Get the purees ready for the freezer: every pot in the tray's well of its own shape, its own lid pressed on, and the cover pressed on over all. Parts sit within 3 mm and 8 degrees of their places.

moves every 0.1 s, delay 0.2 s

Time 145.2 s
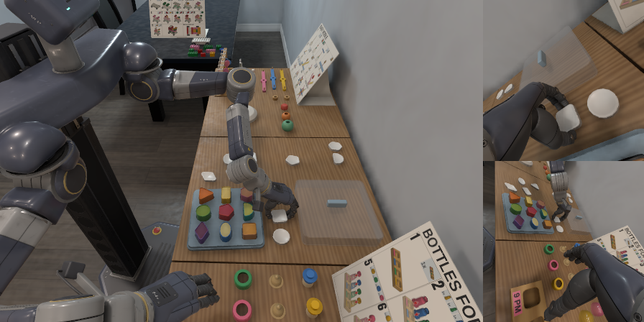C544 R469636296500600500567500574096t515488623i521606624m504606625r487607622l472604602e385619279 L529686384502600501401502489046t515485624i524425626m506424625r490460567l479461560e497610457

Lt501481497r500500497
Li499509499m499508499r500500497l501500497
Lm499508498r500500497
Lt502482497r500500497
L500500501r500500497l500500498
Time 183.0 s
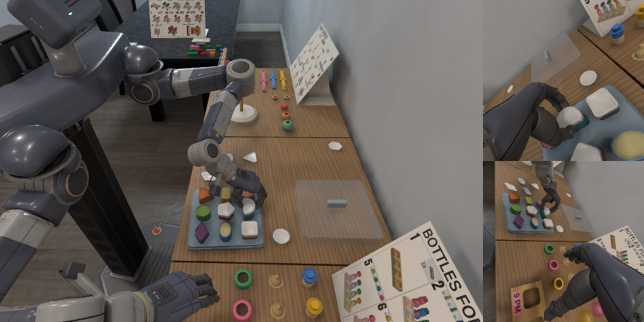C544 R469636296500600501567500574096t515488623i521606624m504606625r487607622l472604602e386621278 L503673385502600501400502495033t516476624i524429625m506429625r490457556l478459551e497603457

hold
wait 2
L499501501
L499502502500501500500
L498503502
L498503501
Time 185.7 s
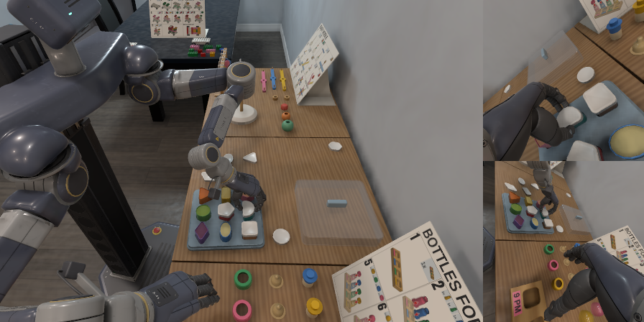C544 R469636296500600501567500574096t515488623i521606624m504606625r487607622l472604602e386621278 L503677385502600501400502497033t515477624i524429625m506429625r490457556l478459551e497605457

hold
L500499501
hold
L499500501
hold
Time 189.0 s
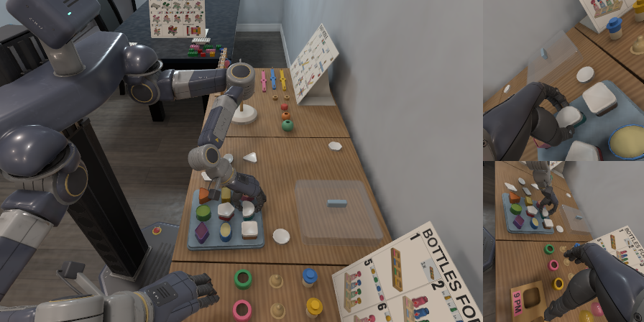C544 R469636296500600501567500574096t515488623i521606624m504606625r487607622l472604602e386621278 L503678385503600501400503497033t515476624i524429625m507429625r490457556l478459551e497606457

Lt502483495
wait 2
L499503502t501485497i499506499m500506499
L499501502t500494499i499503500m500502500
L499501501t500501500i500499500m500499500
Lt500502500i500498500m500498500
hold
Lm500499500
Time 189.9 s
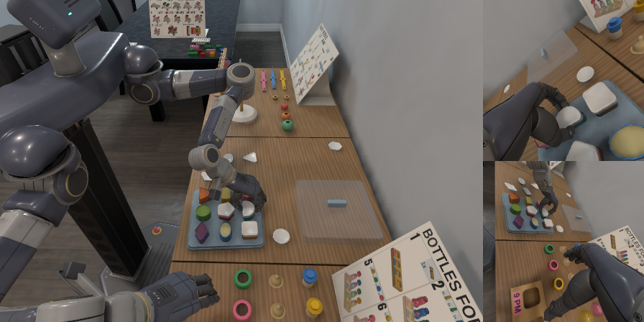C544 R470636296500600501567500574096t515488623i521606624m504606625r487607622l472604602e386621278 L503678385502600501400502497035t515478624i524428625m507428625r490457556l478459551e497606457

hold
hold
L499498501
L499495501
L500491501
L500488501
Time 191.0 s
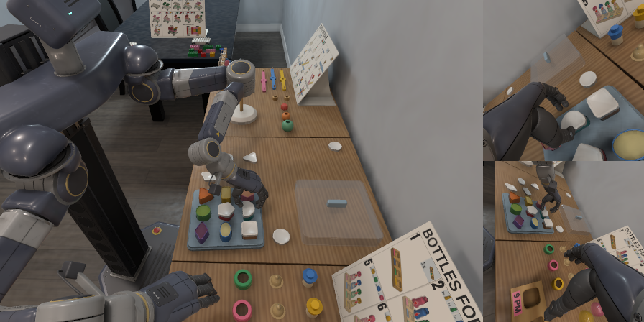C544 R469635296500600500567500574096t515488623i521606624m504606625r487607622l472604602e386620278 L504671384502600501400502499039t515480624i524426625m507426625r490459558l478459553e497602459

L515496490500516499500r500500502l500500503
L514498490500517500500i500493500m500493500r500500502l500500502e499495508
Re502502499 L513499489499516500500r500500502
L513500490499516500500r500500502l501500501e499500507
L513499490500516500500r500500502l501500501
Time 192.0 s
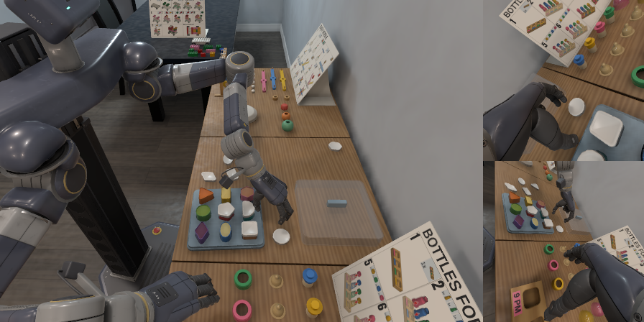C544 R469636296500600501567500574096t515488623i521606624m504606625r487607622l472604602e385620279 L519669372502600500416502554063t515492625i524414625m506414625r490459566l479460559e496600466

L512505490499516499500
L509510492499516500500
L506514495499516500500
L504516498499511499500
L501517500500506499500e500510498
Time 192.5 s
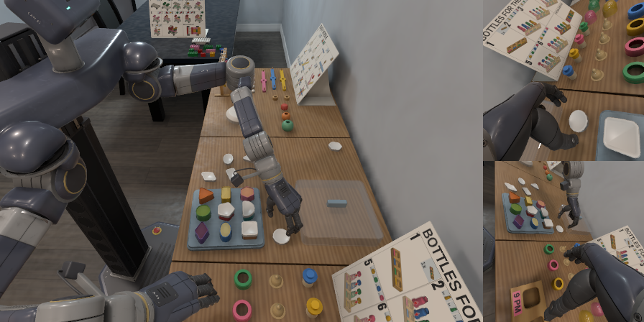C544 R469636296500600501567500574096t515488623i521606624m504606625r487607622l472604602e385620279 L526672366502600499436502577063t515492625i524414625m506414625r490460566l479461560e496604465

L499518501
L500517501
L499514501
L499511502
L500506502
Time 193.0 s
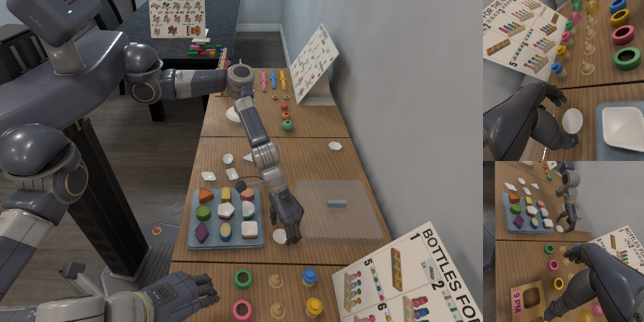C544 R469636296500600501567500574096t515488623i521606624m504606625r487607622l472604602e386620278 L527681365502600499446502584063t515492625i524414625m506414625r490460566l479461560e496610464

L500503502
hold
L499500501
hold
hold
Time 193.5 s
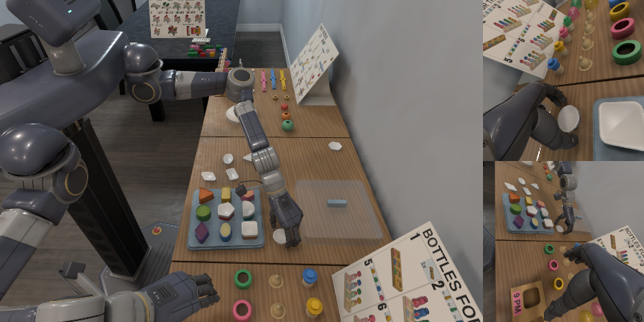C544 R469636296500600501567500574096t515488623i521606624m504606625r487607622l472604602e386620278 L527685366502600499446502584063t515492625i524414625m506414625r490460566l479461560e496613464

hold
L499501501t500498499i500504500m500504500
L499503500t500497499
L500503500t500496500
L500502501t500496500i500503500m500502500
Lt500499500i500501500m501500500
Lt500495500i500502500m500502500l500500499
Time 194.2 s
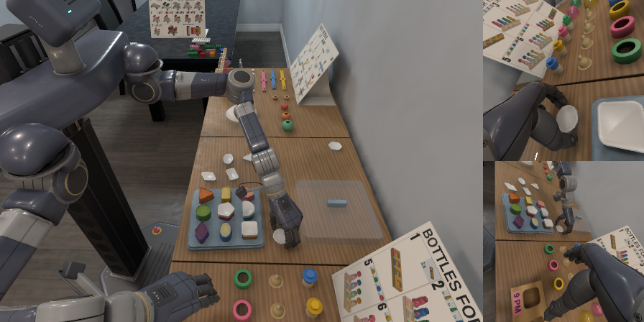C544 R469636296500600501567500574096t515488623i521606624m504606625r487607622l472604602e386620278 L527686365502600499446502584056t515489624i524419625m506418625r490460566l479461560e496614463

Lt500489499i500505499m500505499r500500498l500500498
Lt501482498i499508499m499508498r500500497l501500497
Lt501481498i499508500m500508499r500500497
Lt501483498i499509500m500509499r500500497l501499497
Lr500500497
Lt501483497i499510498m500509498r500500497l500500498
Lr500500497l500500498
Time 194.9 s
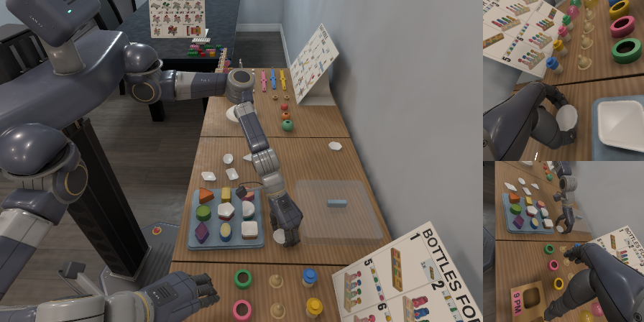C544 R469636296500600501567500574096t515488623i521606624m504606625r487607622l472604602e386620278 L527686365502600499446502584046t515484624i523422625m506422625r490460562l479461556e496614463

Ll500500498
L499500501i499508499r500499497l500499498
L499497501e501496500
L499492501
L499484501r499499499l500499499
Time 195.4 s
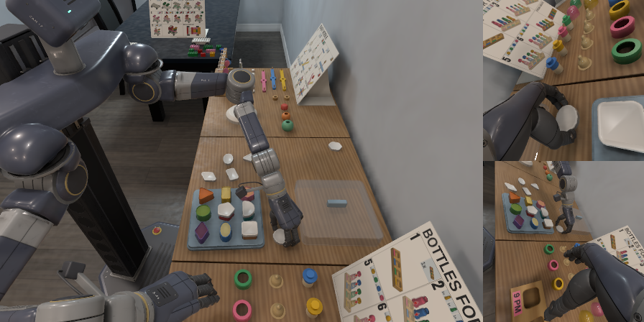C544 R469636296500600500567500574096t515488623i521606624m504606625r487607622l472604602e386620278 L527686365502600499446502584046t515484624i523423625m506423625r491460558l479460553e496614463

L499476502
L498471501e500484503
L496468501500499500500r500498499l500499499
L486475505500497500500
L475485509500496501500e498485510
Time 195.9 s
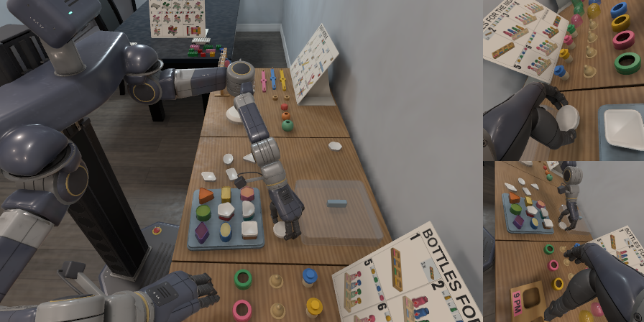C544 R469635296500600500567500574096t515488623i521606624m504606625r487607622l472604602e386621278 L527674365502600499446503584046t515484624i523423625m506423625r490459557l478459551e496608464

L469492510500496500500
L467498512500497500500
L467500512500497500500
L468501512500496500500e498497507
Re500499500 L468500512500496501500
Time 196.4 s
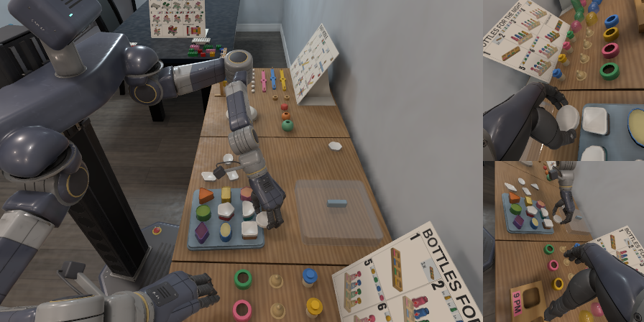C544 R469635296500600501567500574096t515488623i521606624m504606625r487607622l472604602e386621278 L510669370503600499439503580046t515484624i523423625m506423625r490457556l478458551e495601471

L468500512500496501500
L467500512500496500500
L465501513500497500500
L466499512500497500500
L467498511501496500500e502501494
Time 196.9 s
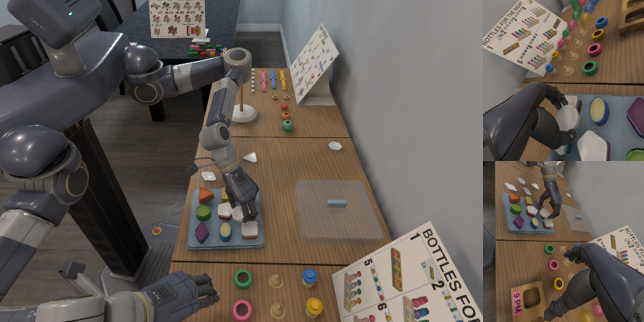C544 R469636296500600501567500574096t515488623i521606624m504606625r487607622l472604602e386621278 L494669376502600498434503575046t515484624i523423625m506423625r490457556l478458551e495600473

L467499511501496500500
L467500511500497500500
L467501511500497501500e503505487
L469502511501497501500
L477507508500498500500
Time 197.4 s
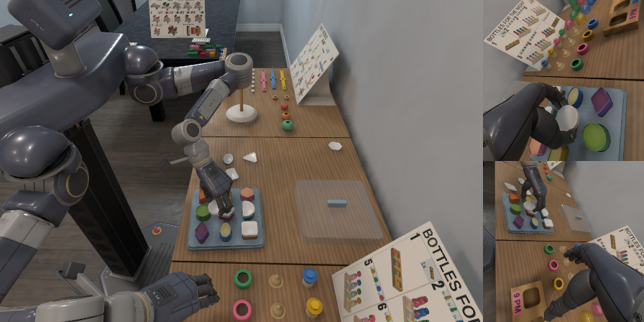C544 R469635296500600501567500574096t515488623i521606624m504606625r487607622l472604602e386620278 L474669382502600498429503570046t515484624i523423625m506423625r490457556l478458551e496603468

L485512505500499500500
L492510502
L497508501e501502495
hold
hold
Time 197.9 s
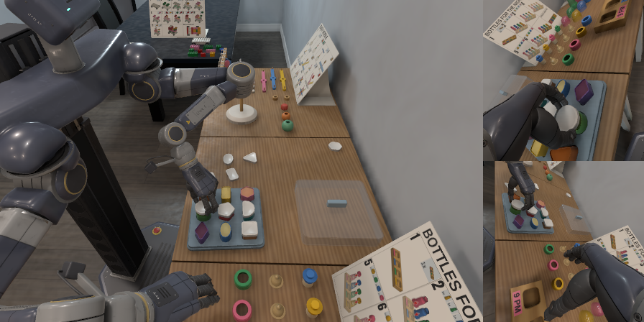C544 R469636296500600500567500574096t515488623i521606624m504606625r487607622l472604602e386620279 L467673383502600499427502568046t515484624i523423625m506423625r490457556l478458551e496608464

hold
hold
hold
L499501502500499500500
L498501502500498500500
L497501502
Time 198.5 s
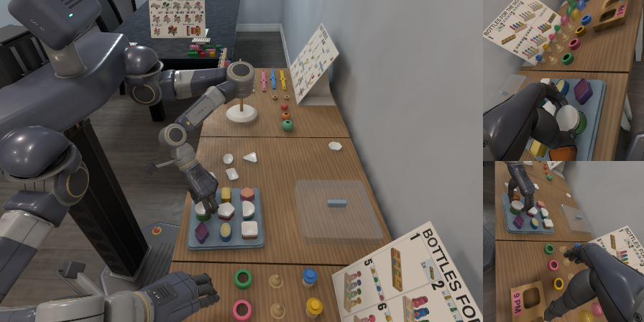C544 R469636296500600501567500574096t515488623i521606624m504606625r487607622l472604602e386621278 L467674383502600499427502568046t515484624i523423625m506423625r490457556l478458551e497608463

L497502501500499499500
hold
L500501501500499500500
L500501501
L499501501
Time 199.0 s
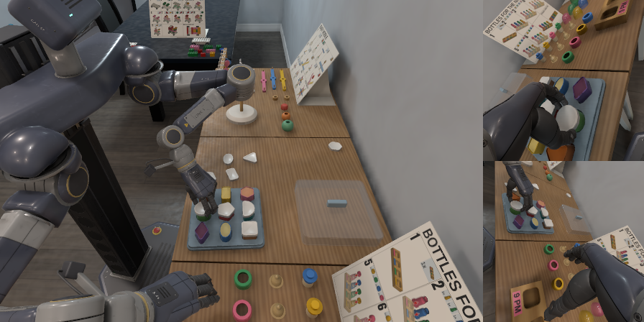C544 R469636296500600501567500574096t515488623i521606624m504606625r487607622l472604602e386621278 L466675384503600499425503567046t515484624i523423625m506423625r490457556l478458551e497609461

L499501501
L499501501
L500501501
L500501501
L499501501
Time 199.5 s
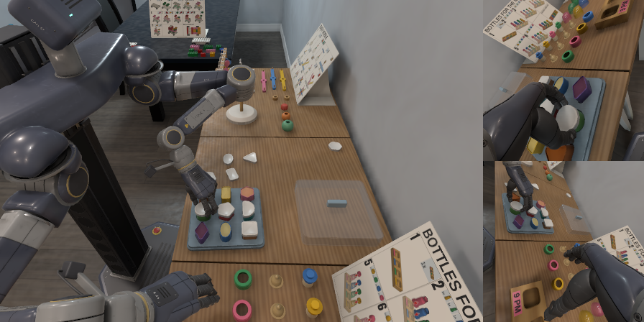C544 R469636296500600501567500574096t515488623i521606624m504606625r487607622l472604602e386621278 L466676384502600499425502566046t515484624i523423625m506423625r490457556l478458551e497610461

L499502501
hold
L500501501
L500501501
hold
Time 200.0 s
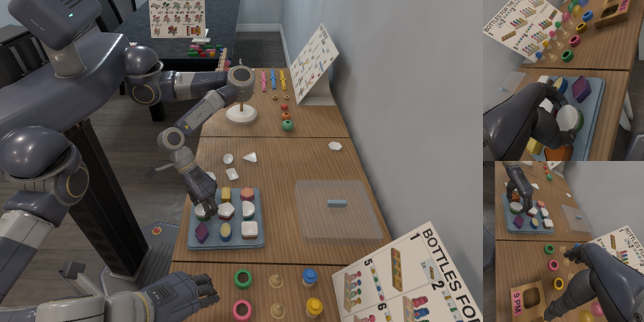C544 R469636296500600501567500574096t515488623i521606624m504606625r487607622l472604602e386621278 L466676384502600499425502566046t515484624i523423625m506423625r490457556l478458551e497610461

L500501502
hold
L499501501
hold
L500501501
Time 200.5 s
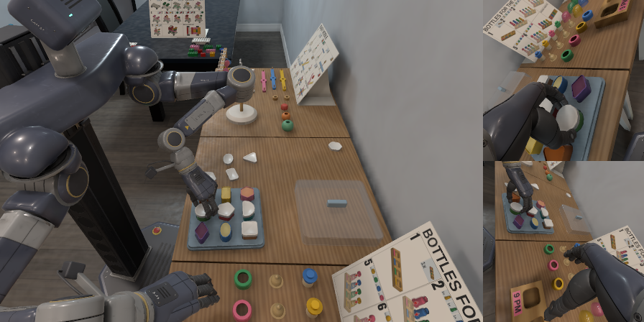C544 R469636296500600501567500574096t515488623i521606624m504606625r487607622l472604602e386621278 L466677384502600499425502566046t515484624i523423625m506423625r490457556l478458551e497611461

L499502501t500483497i500509499
hold
L500499501
hold
L499500501
hold
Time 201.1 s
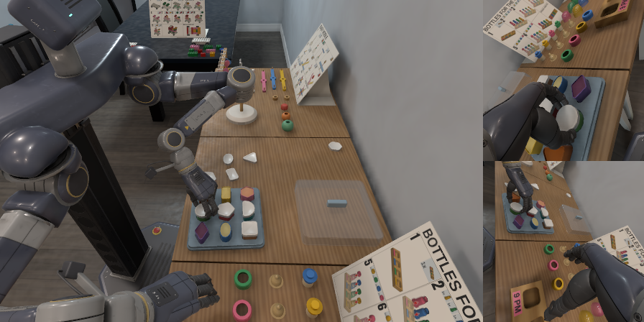C544 R469636296500600501567500574096t515488623i521606624m504606625r487607622l472604602e386621278 L466677384502600499425502566046t515484624i524423625m506423625r490457556l478458551e497611461

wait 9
L500501501
hold
L500502502
L500502501
L499502501
hold
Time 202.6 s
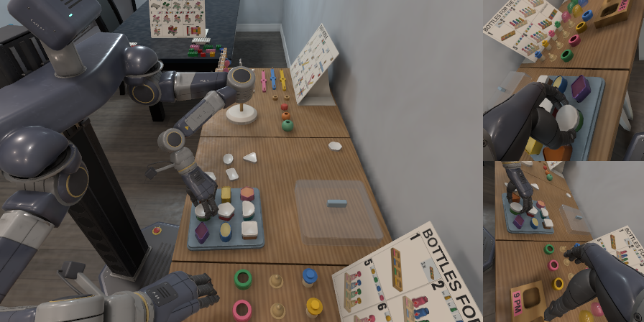C544 R469636296500600501567500574096t515488623i521606624m504606625r487607622l472604602e386621278 L466677384503600499425503566046t515484624i525423625m506423625r490457556l478458551e497611461

L499503501
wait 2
L499503502
L499504502t502482498i498508499
L499504501
hold
L499504501
L500505501
hold
L499505502
hold
L499505502
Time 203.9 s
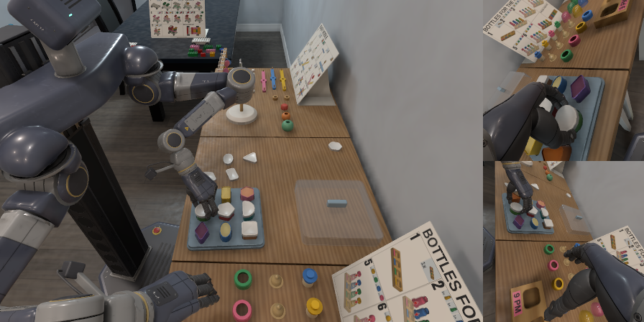C544 R469636296500600500567500574096t515488623i521606624m504606625r487607622l472604602e386621278 L466678383503600499425503566046t515484625i523424625m506423624r490457556l478458551e497612461

hold
L499506502
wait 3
L499503502t501491499i500504500m500504500
L499501502t499500500i500501500m500501500
Lt500502500i500499500m500499500
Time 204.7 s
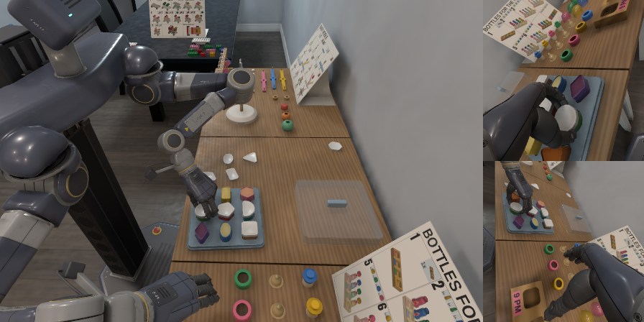C544 R469636296500600501567500574096t515488623i521606624m504606625r487607622l472604602e386621278 L466678383503600499425503566046t515484625i523424625m506423624r490457556l478458551e497612461

Lt500503500i500497500m500497500
L499501502t500503500i500497500m500497500
Lt500502500
Li500498500r500501501l500501501
Lr500501502
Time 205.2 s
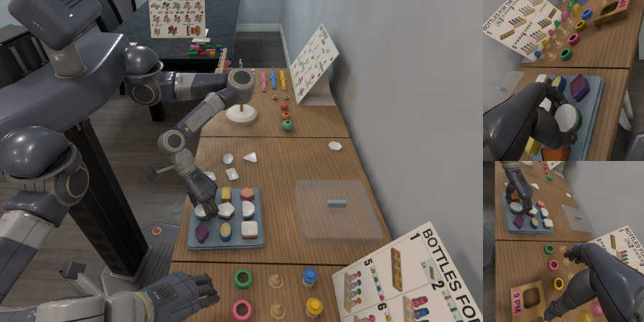C544 R469636296500600501567500574096t515488623i521606624m504606625r487607622l472604602e386621278 L466678384502600499425502566053t515488625i524420625m506420624r490457556l478458551e497612461

Lm500500501r500502506l501502505
L499496501r500501504l500501504
L499492501t500499500l501501506
L500487502r500502503
L501483504m500499500r500502503l501501503e500487506
L504483511500496500500r500501503
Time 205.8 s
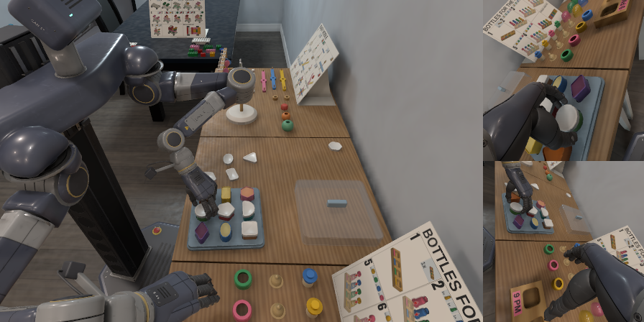C544 R469636296500600501567500574096t515488623i521606624m504606625r487607622l472604602e386621278 L466677384502600499425502566054t515488625i524419625m506419625r490459561l478460556e497611461

L507485518500491500500t500497500i500503500m500502500r500499503l500500501
L510491522500487500500t500495500i500502500r500499502
L511497525500485500500t500498500i500502500m500503500e497498517
Re502501499 L511500526500484500500t500495499i500503499m500503499
L511500525500484500500t500501500i500501500m500501500e496501516
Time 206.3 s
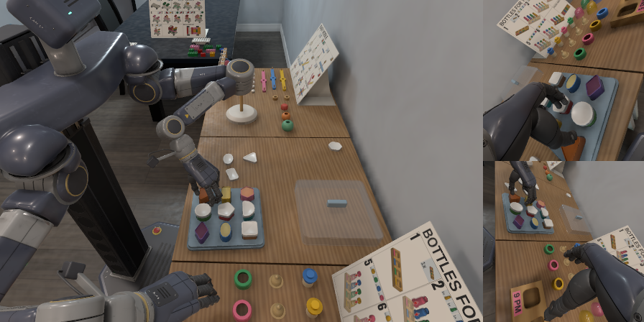C544 R469636296500600501567500574096t515488623i521606624m504606625r487607622l472604602e386620278 L469669390503600499418502557050t515485625i524421625m506420625r490460565l479461559e496607467

L512500525500484500500
L513499526500484500500
L512501526500484500500t500501500e494501518
L511499525500484500500
L511499526501484500500
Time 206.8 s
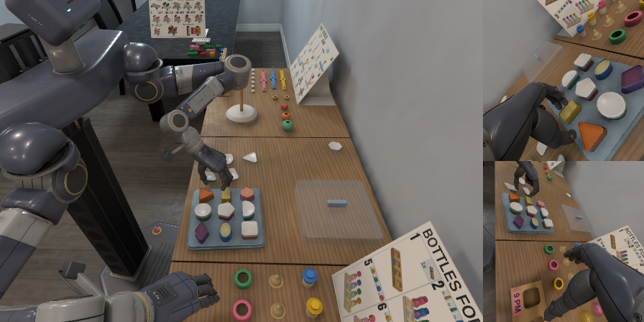C544 R469636296500600500567500574096t515488623i521606624m504606625r487607622l472604602e386621278 L477669406502600500403502526048t515485625i524422625m506422625r490460566l479461559e492608480

L511499527501484500500
L511500527500484500500e491498519
L511500527500484500500
L512501527500484500500
L511503525500484500500
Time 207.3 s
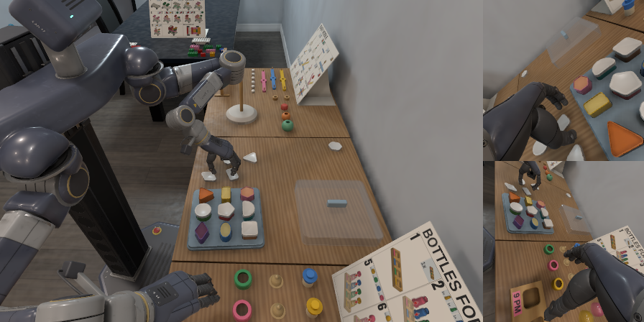C544 R469636296500600500567500574096t515488623i521606624m504606625r487607622l472604602e386621278 L483669419502600500400502498048t515485625i524422625m506422625r490460566l479461559e488608489

L508511522501484500500
L506519517501485499500e498510502
L503523509500490499500
L501525503500496500500
L500522501
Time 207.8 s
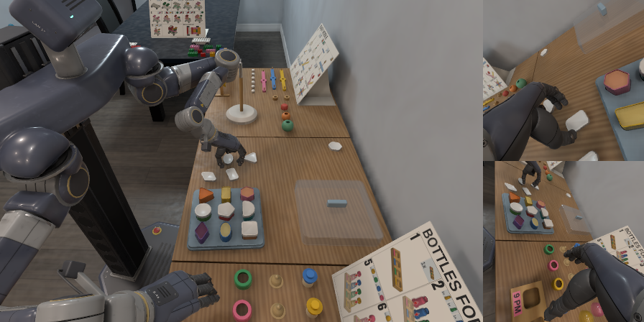C544 R469635296500600501567500574096t515488623i521606624m504606625r487607622l472604602e386621278 L488674431502600501405502468048t515485625i524422625m506422625r490460566l479461559e483611497

L500516500e503506496
L500510500
L499506500
hold
L499501501
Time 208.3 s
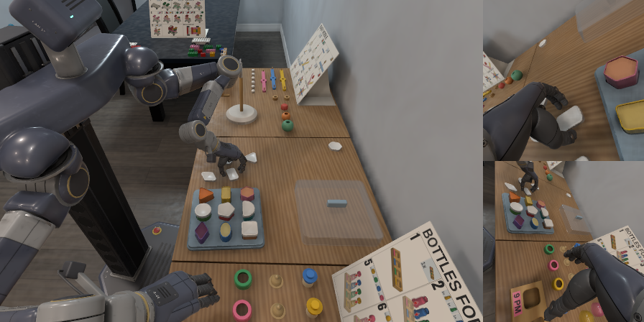C544 R469636296500600501567500574096t515488623i521606624m504606625r487607622l472604602e386621278 L489684432501600502406502465048t515485625i524422625m506422625r490460566l479461559e484616495

hold
hold
L500502501t500496500i500504500m500504500
L500504502t500495500i500502500m500502500
L500503502t500497500i500503500m500503500
L500502501t500495499i500503499m500503499
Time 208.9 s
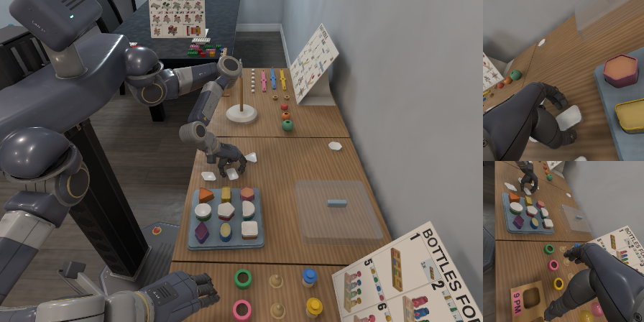C544 R469636296500600500567500574096t515488623i521606624m504606625r487607622l472604602e386621278 L489686432501600502406502465045t515483625i524424625m506424625r490460566l479461559e484617495

Lt500490498i500506499m500505499r500500498l500500498
Lt500499500i500501500m500500501r500500501l500501500
Lt500498501i500502501m500503501r500500501l500500501
Lt500503501i500498501m500504501
Lm500506499
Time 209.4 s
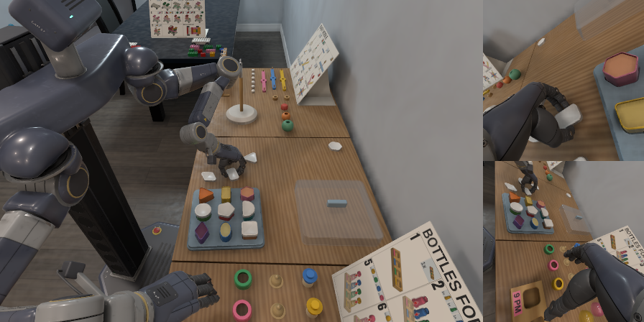C544 R469636296500600501567500574096t515488623i521606624m504606625r487607622l472604602e386621278 L489686432501600501406502465035t515478624i524428625m506428625r490460565l479461558e483617496

Lt500498500i500502500m500502499
Lt501490498i499506499m500504498r500500498l500500498
Lt501483496i499509498m500506497r500500497l501500497
Lt501482495i499508498m500508497
Lt501482496r500500497l501499497e501496498
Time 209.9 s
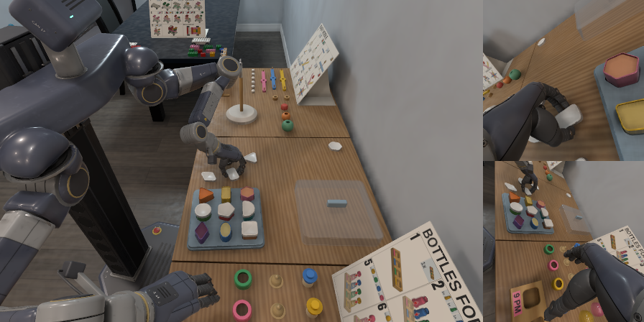C544 R469636296500600501567500574096t515488623i521606624m504606625r487607622l472604602e386621278 L489686432501600501406502465034t515478624i524429626m506430625r490460566l479461560e483617496

L500497501t501483496r500500497
L500493501l500500498
L499486501i499508498r500500497l500500498
L499478501
L499473500500501500500r500499497l500499498
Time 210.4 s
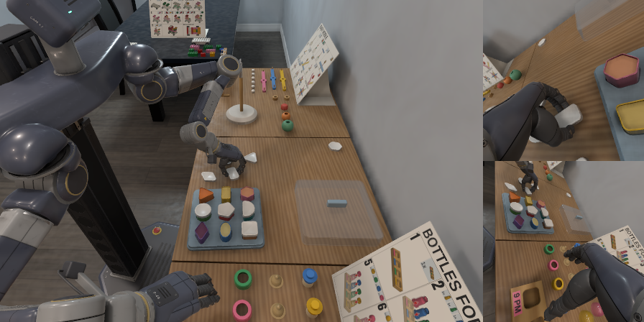C544 R469636296500600500567500574096t515488623i521606624m504606625r487607622l472604602e386620278 L489685432501600501406502465031t515476624i523430625m507430625r490460561l479460555e483615496

L499471498500503500500e500483503
L498475490500506500500l500499498
L496482479500509500500r499499498e512491482
L494490472500509500500e518486469
L494496469500509500500e519487464
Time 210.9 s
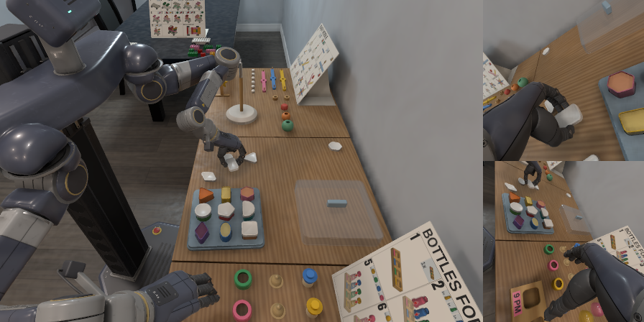C544 R469635296500600500567500574096t515488623i521606624m504606625r487607622l472604602e386620278 L489671430501600501405502470031t515476624i523430625m507430625r491459558l479459553e484609496

L495499467500510500500
L494500467499510500500m499508498r500498499l500499499e512502468
L494500469499509500500
L494501473500508500500
L496506480500506500500
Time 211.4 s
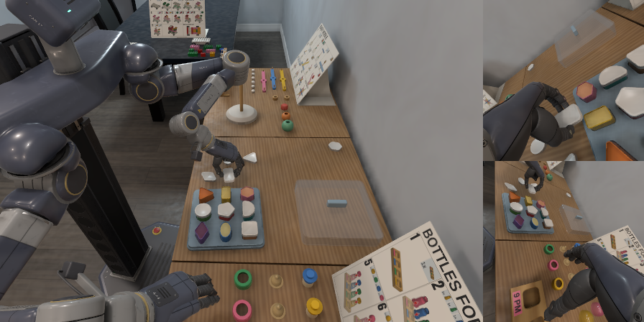C544 R469636296500600500567500574096t515488623i521606624m504606625r487607622l472604602e386620278 L486669413502600501401502488031t515476624i523430625m506430625r490458556l478458551e493605478

L497510487
L498510494499501500500
L499507499
Le500498499
hold
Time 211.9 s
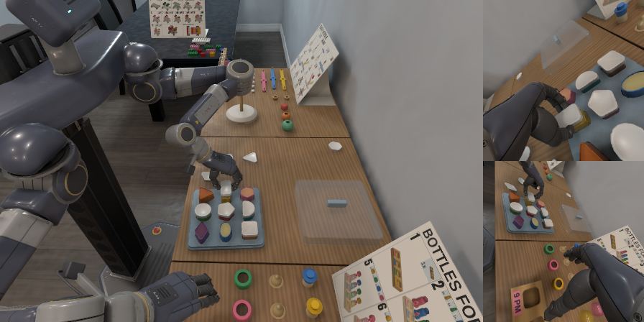C544 R469636296500600501567500574096t515488623i521606624m504606625r487607622l472604602e386620278 L485672402502600501400502497031t515476624i523430625m506430625r490457556l478458551e496608468

hold
hold
L499501501
L499502501500501500500
L499503501
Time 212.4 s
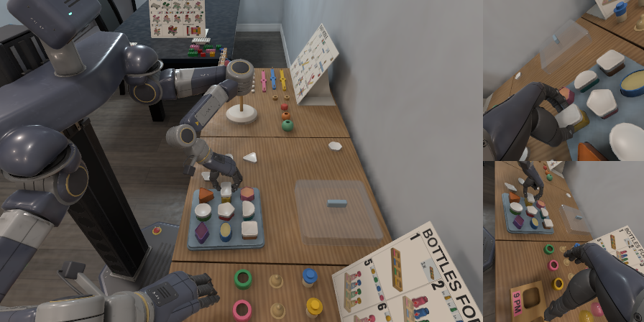C544 R469636296500600501567500574096t515488623i521606624m504606625r487607622l472604602e386621278 L485673402502600501400502497031t515476624i523430625m506430625r490457556l478458551e496608468

L499503500501501500500
L499503500501502500500
L499502500500501500500
L499502501
hold
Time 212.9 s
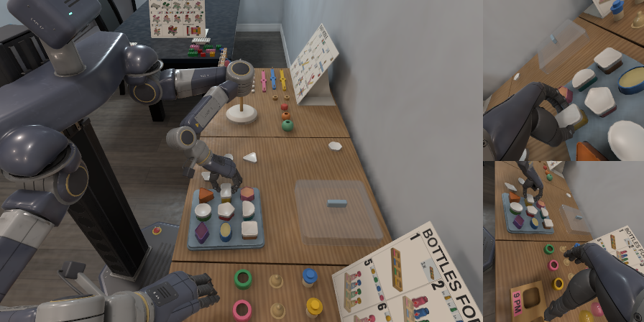C544 R469636296500600501567500574096t515488623i521606624m504606625r487607622l472604602e386621278 L484675402502600502400502499031t515476624i523430625m506430625r490457556l478458551e496608467

L500501501
L500501501t500483496i500507499
L500501501
L499501501
L499502501
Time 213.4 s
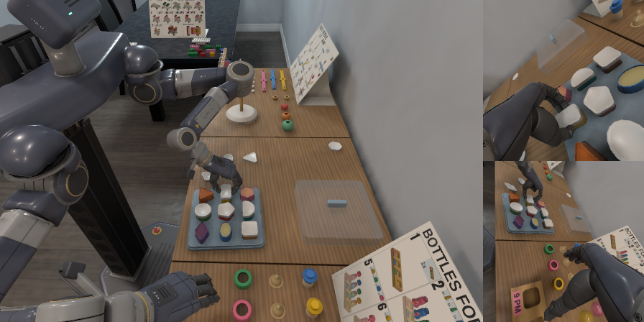C544 R469636296500600501567500574096t515488623i521606624m504606625r487607622l472604602e386621278 L484676402502600502400502499031t515476624i523430625m506430625r490457556l478458551e496609467

hold
hold
L499500501
L499501501
L500502501
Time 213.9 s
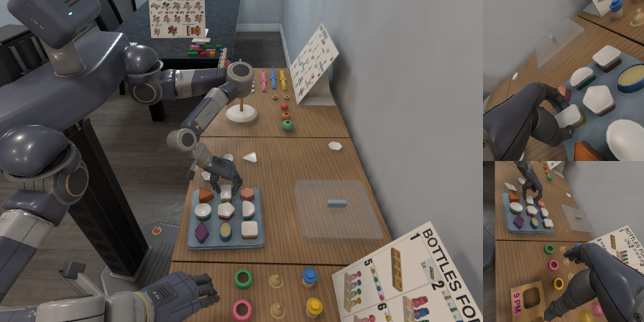C544 R469636296500600501567500574096t515488623i521606624m504606625r487607622l472604602e386621278 L484677402501600502400502499031t514476624i524430625m506430625r490457556l478458551e496610467

hold
L500501501
hold
L500502501
hold
L500499501
hold
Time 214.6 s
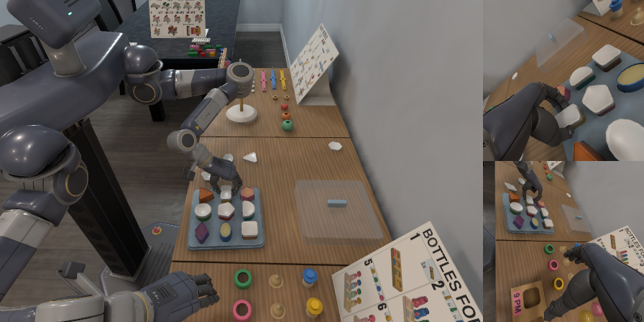C544 R469636296500600501567500574096t515488623i521606624m504606625r487607622l472604602e386621278 L484677402502600502400502499031t514476624i524430625m506430625r490457556l478458551e496610467

hold
L499500501
hold
hold
hold
hold
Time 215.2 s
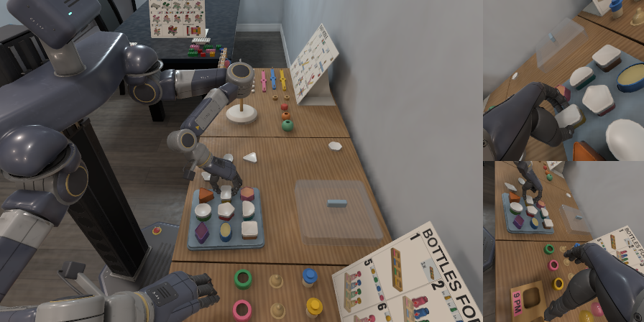C544 R469636296500600501567500574096t515488623i521606624m504606625r487607622l472604602e386621278 L484677402502600502400502499031t514476624i524430625m506430625r490457556l478458551e496610467

L500501501
hold
L500501502
hold
Lt502483496i499508498m500507498
L499502501
hold
L500502501
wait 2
L500503501
hold
L499503501
hold
